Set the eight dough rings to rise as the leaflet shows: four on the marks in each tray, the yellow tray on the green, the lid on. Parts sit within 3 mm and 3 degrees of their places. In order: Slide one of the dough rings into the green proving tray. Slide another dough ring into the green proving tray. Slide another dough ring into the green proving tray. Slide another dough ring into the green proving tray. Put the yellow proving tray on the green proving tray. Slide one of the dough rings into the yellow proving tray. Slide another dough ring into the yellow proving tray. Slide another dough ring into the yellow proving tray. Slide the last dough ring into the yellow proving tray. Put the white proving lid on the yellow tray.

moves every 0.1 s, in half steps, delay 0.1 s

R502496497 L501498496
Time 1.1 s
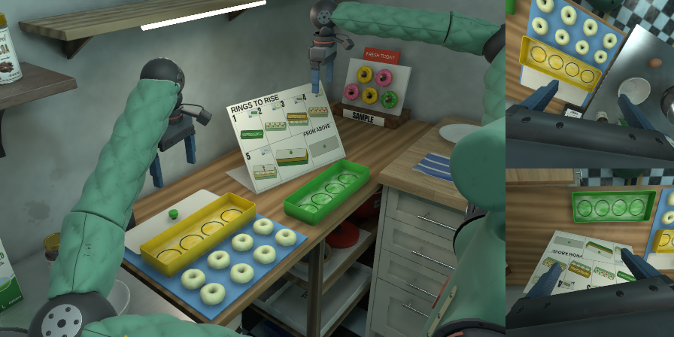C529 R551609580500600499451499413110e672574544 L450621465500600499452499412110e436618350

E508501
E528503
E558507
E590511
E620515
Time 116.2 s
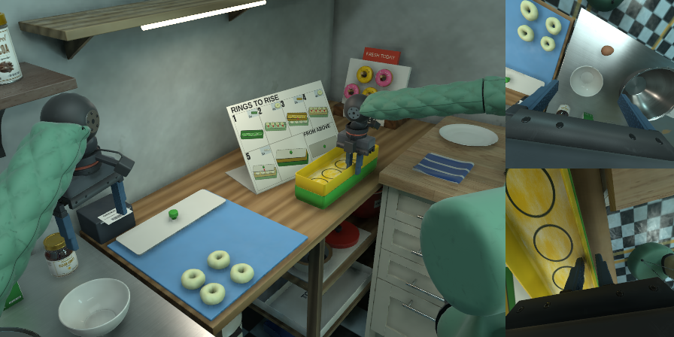C529 R575674556501600500574499432022e675590484 L423621414500600499452499412110e408618299

R501492496
R501486496
R501478498
R501472498
R501464498
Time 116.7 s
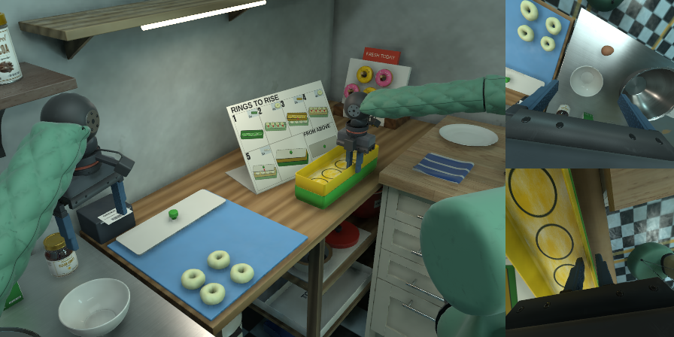C529 R575671556501600500574499433022e676589483 L423621414500600499452499412110e408618299

R501458498
R501450496
R498446491
R485452479
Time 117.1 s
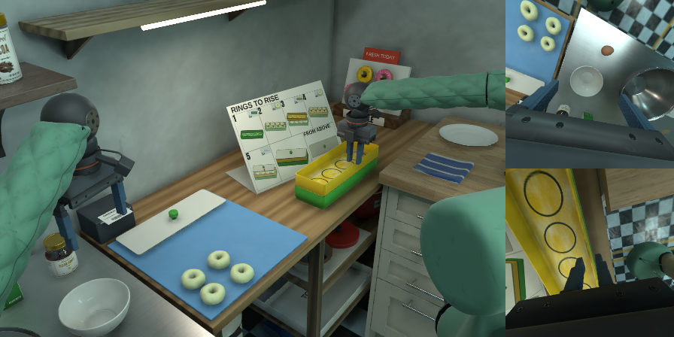C529 R575663556501600500574499433022e676588482 L423621414500600499452499412110e408618299

R470462465e484498512
R458474451e481500516
R452482441e481504517
R450488434e480510519
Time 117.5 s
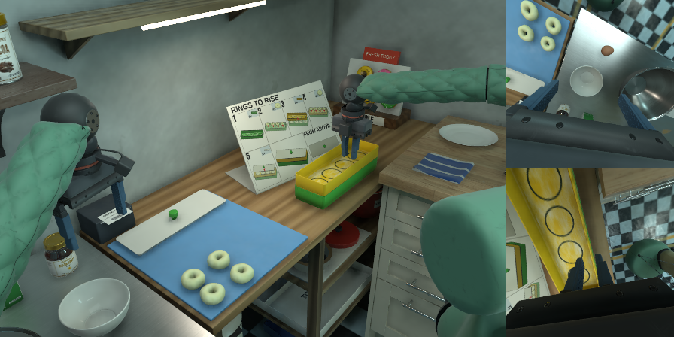C529 R567656547501600500574499432022e675585482 L422621414500600499452499412110e408618299

R446490431500502500500e477510523
R443492430499504502500e472512525
R441494428499506502503
R440498425500508500500
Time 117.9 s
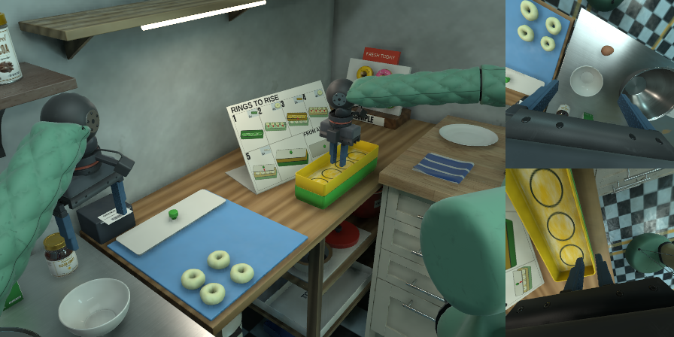C529 R555655533501600500572499431022e671586484 L423621414500600499452499412110e408619299

R436498424500510500507
R434498424499512502500e454514537
R435498420499512502506e449506536
R436496418500514500500e443498534
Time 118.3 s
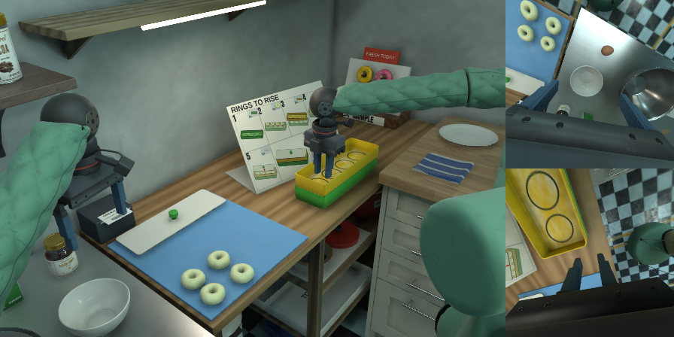C529 R541656518501600500566500425035e664586489 L423621414500600499452499412110e408618299

R435498420500514500507e436488530
R433498419498516501500e429474524
R435498420498516501507e425460517
R435498420499518502500e418448511
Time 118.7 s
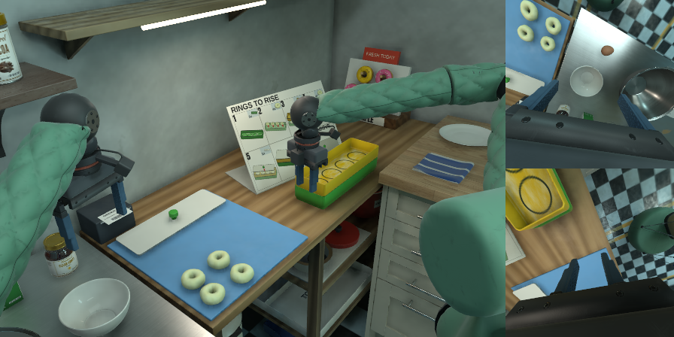C529 R528656502501600500557499418049e652580493 L422621414500600499452499412110e408618299

R436500418499518502508e412440505
R436500422499518502500
R438504425499518502506
R438504425499518502500
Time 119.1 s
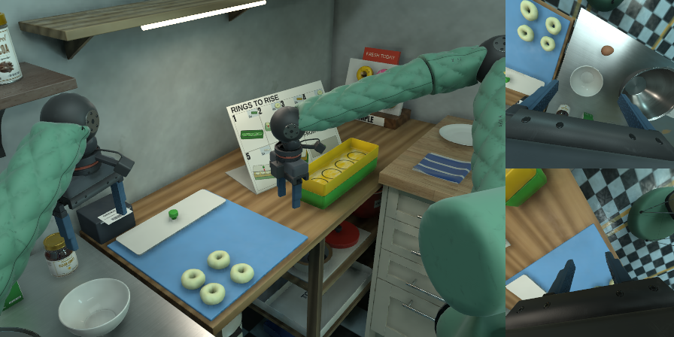C529 R515657486501600500546499411063e636567492 L422621414500600499452499412110e408618299

R439504427499518502505
R443506430499518502500
R446508433499516502503e401452483
R449510436498516501500
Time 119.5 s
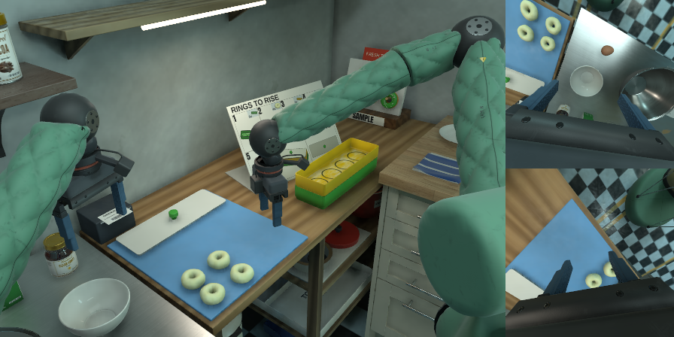C529 R502659472501600500535500406071e618556489 L422621414500600499452499412110e409618299

R451514439500516500500e409484500
R455518446500516500500e417508514
R456522448499514502500e421522522
R462524456499512502500e430530526
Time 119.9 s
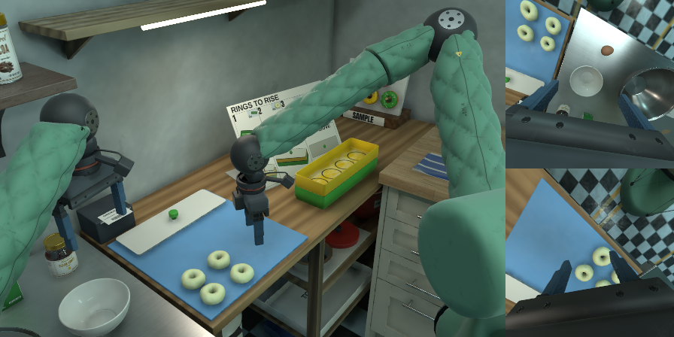C529 R494662462501600500525500403071e606554488 L422621414500600499452499412110e409618299

R468526460499512502500e436538530
R476528466499510502500e444540528
R482528474499508502500e452528518
R490526485500506500500
